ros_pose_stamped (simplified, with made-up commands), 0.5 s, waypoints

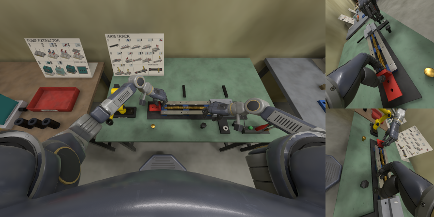R 362 -270 133, 0 0 -100, 50 87 0, 32, tips 15 23 125, 24 70 126, 7 70 125, -10 40 66, -21 39 60. L 475 16 88, -1 0 -100, -4 100 0, 13, tips 16 -32 125, 24 -60 126, 6 -60 126, -10 -40 57, -22 -42 51. Base. Head 0 62. Camera 98 -1 745, 47 0 -88, 0 -100 0
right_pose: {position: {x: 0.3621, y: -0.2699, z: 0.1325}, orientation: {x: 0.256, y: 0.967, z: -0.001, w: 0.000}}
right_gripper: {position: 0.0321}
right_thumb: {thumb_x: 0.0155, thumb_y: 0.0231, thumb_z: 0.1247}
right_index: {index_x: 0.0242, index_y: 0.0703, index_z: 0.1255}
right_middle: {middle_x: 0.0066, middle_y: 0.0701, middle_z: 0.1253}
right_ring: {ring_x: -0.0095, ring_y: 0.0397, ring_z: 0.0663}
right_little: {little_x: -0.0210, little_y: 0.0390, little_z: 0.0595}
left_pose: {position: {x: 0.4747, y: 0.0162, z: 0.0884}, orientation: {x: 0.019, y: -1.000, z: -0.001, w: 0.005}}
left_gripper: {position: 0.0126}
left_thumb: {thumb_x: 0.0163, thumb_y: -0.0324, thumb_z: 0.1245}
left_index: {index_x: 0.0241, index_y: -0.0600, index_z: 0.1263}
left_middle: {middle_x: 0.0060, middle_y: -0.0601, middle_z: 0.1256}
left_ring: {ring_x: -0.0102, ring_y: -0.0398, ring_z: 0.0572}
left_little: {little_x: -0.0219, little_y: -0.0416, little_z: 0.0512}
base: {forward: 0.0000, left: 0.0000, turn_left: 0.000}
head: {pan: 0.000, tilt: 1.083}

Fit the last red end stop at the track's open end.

right_pose: {position: {x: 0.3624, y: -0.2705, z: 0.1322}, orientation: {x: 0.256, y: 0.967, z: -0.001, w: 0.000}}
right_gripper: {position: 0.0322}
right_thumb: {thumb_x: 0.0156, thumb_y: 0.0232, thumb_z: 0.1247}
right_index: {index_x: 0.0242, index_y: 0.0704, index_z: 0.1255}
right_middle: {middle_x: 0.0065, middle_y: 0.0700, middle_z: 0.1253}
right_ring: {ring_x: -0.0096, ring_y: 0.0398, ring_z: 0.0663}
right_little: {little_x: -0.0208, little_y: 0.0389, little_z: 0.0596}
left_pose: {position: {x: 0.4767, y: 0.0162, z: 0.0844}, orientation: {x: -0.002, y: -1.000, z: 0.001, w: 0.007}}
left_gripper: {position: 0.0005}
left_thumb: {thumb_x: 0.0192, thumb_y: -0.0541, thumb_z: 0.1166}
left_index: {index_x: 0.0221, index_y: -0.0491, index_z: 0.1231}
left_middle: {middle_x: 0.0060, middle_y: -0.0518, middle_z: 0.1223}
left_ring: {ring_x: -0.0103, ring_y: -0.0391, ring_z: 0.0575}
left_little: {little_x: -0.0215, little_y: -0.0416, little_z: 0.0510}
base: {forward: -0.0001, left: 0.0001, turn_left: 0.000}
head: {pan: 0.012, tilt: 1.070}
